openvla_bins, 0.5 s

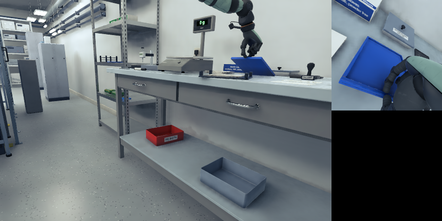R 416 -267 959, -22 97 10, 88 16 45, 0, tips 14 36 109, 21 52 110, 5 45 63, -12 43 55, -28 40 51. Base. Camera 715, 2 -97 -25

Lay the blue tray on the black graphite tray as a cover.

107 130 118 128 166 138 0 128 128 128 128 128 128 128 128 128 128 128 128 128 128 128 128 128 128
